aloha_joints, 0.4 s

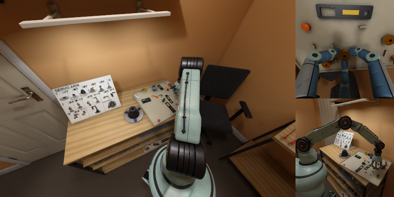R joints 63 58 70 7 48 -15, 274 -566 849, 0 -1 -100, 61 -79 1, 22, tips 0 -20 146, 16 9 146, -16 9 146. Torso joints 302. Base. Head -48 48. Camera 23 151 1553, 45 -50 -74, -74 -67 0
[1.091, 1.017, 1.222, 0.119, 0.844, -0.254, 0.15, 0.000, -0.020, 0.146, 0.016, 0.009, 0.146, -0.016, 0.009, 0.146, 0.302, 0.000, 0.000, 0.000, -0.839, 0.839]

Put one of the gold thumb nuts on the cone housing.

[1.011, 0.883, 1.385, 0.113, 0.814, -0.115, 0.05, 0.000, -0.014, 0.144, 0.010, 0.006, 0.144, -0.010, 0.006, 0.143, 0.302, 0.000, 0.000, 0.000, -0.839, 0.839]
